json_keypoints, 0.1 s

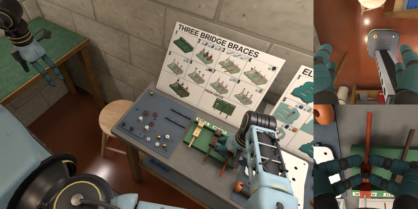R 459 -447 888, -1 0 -100, -4 100 0, 8, tips 19 -12 109, 19 12 109, -19 12 109, -19 -13 109. L 318 249 1047, 0 0 -100, 0 -100 0, 112, tips 19 66 131, 19 -66 131, -19 -66 131, -19 66 131. Base. Camera 93 -344 1553, 51 29 -81, 52 -86 2
{"right": {"points": [459.9, -447.0, 1008.1, 459.4, -460.7, 888.0, 458.3, -432.4, 888.1], "thumb": [18.6, -12.3, 109.1], "index": [18.6, 12.3, 109.0], "middle": [-18.6, 12.4, 108.8], "ring": [-18.6, -12.8, 108.8]}, "left": {"points": [318.5, 249.4, 1167.2, 318.2, 183.5, 1047.2, 318.2, 315.2, 1047.2], "thumb": [18.6, 66.1, 131.0], "index": [18.6, -66.1, 131.0], "middle": [-18.6, -66.1, 131.0], "ring": [-18.6, 66.1, 131.0]}, "base": [0.0, 0.0, 0.000]}

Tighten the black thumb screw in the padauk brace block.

{"right": {"points": [462.8, -457.3, 1008.3, 468.5, -464.8, 888.3, 456.4, -448.8, 888.4], "thumb": [18.6, -7.2, 109.1], "index": [18.6, 7.2, 109.0], "middle": [-18.6, 7.4, 108.8], "ring": [-18.6, -7.8, 108.8]}, "left": {"points": [318.3, 249.6, 1167.2, 318.2, 183.6, 1047.2, 318.2, 315.3, 1047.1]}, "base": [0.1, -0.1, 0.000]}
